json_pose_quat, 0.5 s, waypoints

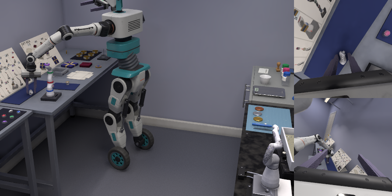R 322 88 544, 28 96 -7, 94 -26 21, 128. L 372 696 23, 14 2 -99, -57 -81 -10, 39. Base. Camera -1660 2401 1041, 48 -78 -39, -85 -52 0
{"right": {"position": [0.322, 0.088, 0.544], "rotation": [0.347, -0.535, -0.498, -0.587], "gripper": 0.128}, "left": {"position": [0.372, 0.696, 0.023], "rotation": [0.032, -0.950, 0.304, -0.065], "gripper": 0.039}, "base": [0.000, 0.000, 0.000]}

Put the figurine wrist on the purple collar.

{"left": {"position": [0.372, 0.695, 0.023], "rotation": [0.035, -0.950, 0.304, -0.062], "gripper": 0.000}}
